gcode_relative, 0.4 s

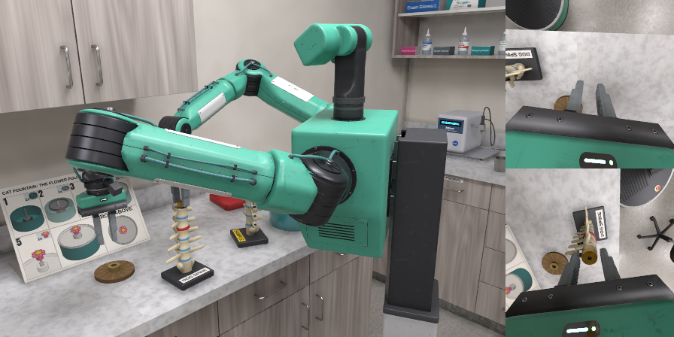R 518 36 248, -1 -1 -100, -92 40 0, 35. L 610 248 212, -7 5 -100, 57 82 0, 22. Base. Camera -117 1036 679, 36 -89 -28, -93 -37 -3

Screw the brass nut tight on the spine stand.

T1 G91 G1 X0.6 Y0.4 Z0.3 A-0.1 B0.1 C0.0 S24.3
